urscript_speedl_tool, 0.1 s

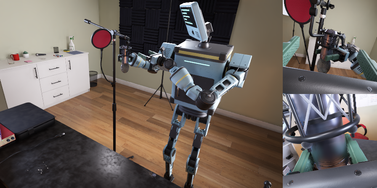R -102 366 1394, 10 -4 -99, -100 0 -10, 52. L 42 276 1283, -78 -18 61, 62 -1 79, 110. Camera 855, 2 41 91, 100 -6 0

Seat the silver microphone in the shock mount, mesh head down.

speedl(in_tool([-0.006, 0.003, 0.002, -0.17, 0.00, -0.01]), a=5) # right
rq_move(158) # right
speedl(in_tool([0.000, 0.000, 0.000, 0.00, 0.00, 0.00]), a=5) # left
rq_move(0) # left
